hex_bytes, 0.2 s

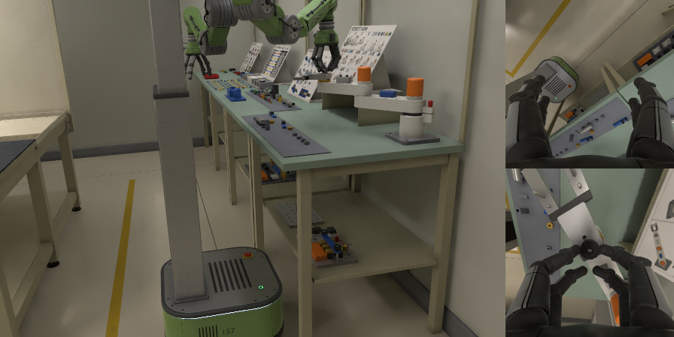R 286 174 1813, 0 100 0, 93 0 37, 25, tips 19 -20 147, 18 21 146, -18 12 144, -18 -12 144. L -266 204 2098, 0 100 0, 52 0 85, 126, tips 18 74 147, 18 -74 147, -18 -74 147, -18 74 147. Base. Camera 1196, -1 30 95, 100 4 0

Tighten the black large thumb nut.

8037DD80280280199DEC77FF81F7F08007D77F18007CB7F68008357F6800800800800800800000800800800800800800800800800800800800800800800
